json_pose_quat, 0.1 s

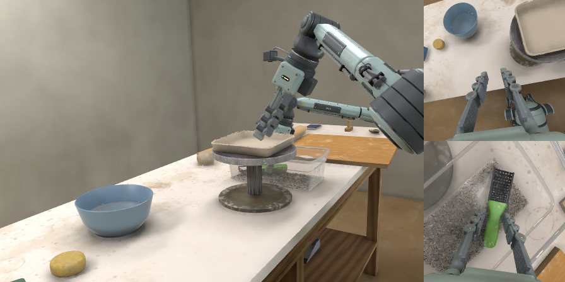R 762 -233 43, 32 7 -94, 57 -81 13, 40. L 552 194 263, 50 0 -86, 0 -100 0, 32. Camera 161 960 427, 56 -80 -21, -82 -57 -5
{"right": {"position": [0.762, -0.233, 0.043], "rotation": [0.015, 0.937, 0.308, 0.166], "gripper": 0.040}, "left": {"position": [0.552, 0.194, 0.263], "rotation": [0.001, -0.966, 0.000, -0.260], "gripper": 0.032}}

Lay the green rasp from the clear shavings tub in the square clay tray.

{"right": {"position": [0.762, -0.234, 0.034], "rotation": [0.015, 0.937, 0.307, 0.166]}, "left": {"position": [0.552, 0.194, 0.264]}}
